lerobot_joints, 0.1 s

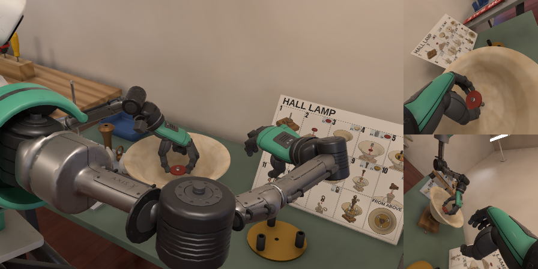R joints 84 83 -83 86 159 -69 -108, 491 -339 994, 34 47 -82, 0 87 50, 50, tips 15 14 125, 21 79 125, 5 79 125, -13 80 121, -27 81 110. L joints 45 13 -48 101 31 -77 13, 493 -69 855, 0 -3 -100, -74 67 -2, 39, tips 16 -19 124, 24 -73 126, 6 -73 125, -10 -43 56, -22 -42 50. Torso joints 237. Base. Camera -200 -813 1504, 64 61 -47, 69 -72 1
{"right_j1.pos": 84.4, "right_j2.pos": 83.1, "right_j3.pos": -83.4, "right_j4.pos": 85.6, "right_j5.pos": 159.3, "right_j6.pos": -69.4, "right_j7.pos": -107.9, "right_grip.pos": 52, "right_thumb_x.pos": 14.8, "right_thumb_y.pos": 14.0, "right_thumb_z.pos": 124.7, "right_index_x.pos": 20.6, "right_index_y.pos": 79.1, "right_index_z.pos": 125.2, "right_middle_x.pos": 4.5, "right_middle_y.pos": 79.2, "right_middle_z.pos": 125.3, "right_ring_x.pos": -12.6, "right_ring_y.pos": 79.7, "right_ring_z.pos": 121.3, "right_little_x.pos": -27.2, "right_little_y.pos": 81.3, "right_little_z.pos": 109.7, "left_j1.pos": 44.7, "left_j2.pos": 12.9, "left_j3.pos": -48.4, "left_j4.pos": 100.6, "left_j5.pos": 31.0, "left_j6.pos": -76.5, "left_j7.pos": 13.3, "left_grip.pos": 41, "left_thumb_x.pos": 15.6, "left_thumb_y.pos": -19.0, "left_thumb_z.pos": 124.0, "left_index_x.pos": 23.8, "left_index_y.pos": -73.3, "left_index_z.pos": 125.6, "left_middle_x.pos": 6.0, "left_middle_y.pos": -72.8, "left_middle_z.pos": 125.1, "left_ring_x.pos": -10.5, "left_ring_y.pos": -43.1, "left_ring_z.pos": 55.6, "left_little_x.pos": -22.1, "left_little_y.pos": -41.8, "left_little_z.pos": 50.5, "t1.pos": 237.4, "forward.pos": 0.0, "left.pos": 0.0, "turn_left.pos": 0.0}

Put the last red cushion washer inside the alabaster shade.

{"right_j1.pos": 84.4, "right_j2.pos": 83.1, "right_j3.pos": -83.4, "right_j4.pos": 85.5, "right_j5.pos": 159.3, "right_j6.pos": -69.4, "right_j7.pos": -107.9, "right_grip.pos": 52, "right_thumb_x.pos": 14.8, "right_thumb_y.pos": 14.1, "right_thumb_z.pos": 124.7, "right_index_x.pos": 20.6, "right_index_y.pos": 79.2, "right_index_z.pos": 125.2, "right_middle_x.pos": 4.5, "right_middle_y.pos": 79.4, "right_middle_z.pos": 125.3, "right_ring_x.pos": -12.6, "right_ring_y.pos": 79.7, "right_ring_z.pos": 121.3, "right_little_x.pos": -27.1, "right_little_y.pos": 81.5, "right_little_z.pos": 109.6, "left_j1.pos": 43.0, "left_j2.pos": 13.2, "left_j3.pos": -49.3, "left_j4.pos": 99.3, "left_j5.pos": 29.9, "left_j6.pos": -73.7, "left_j7.pos": 12.8, "left_grip.pos": 25, "left_thumb_x.pos": 16.4, "left_thumb_y.pos": -33.3, "left_thumb_z.pos": 121.2, "left_index_x.pos": 22.8, "left_index_y.pos": -66.1, "left_index_z.pos": 124.5, "left_middle_x.pos": 6.0, "left_middle_y.pos": -65.7, "left_middle_z.pos": 123.2, "left_ring_x.pos": -10.7, "left_ring_y.pos": -43.3, "left_ring_z.pos": 55.4, "left_little_x.pos": -21.7, "left_little_y.pos": -41.8, "left_little_z.pos": 50.3, "t1.pos": 237.4, "forward.pos": -0.1, "left.pos": 0.2, "turn_left.pos": 0.0}
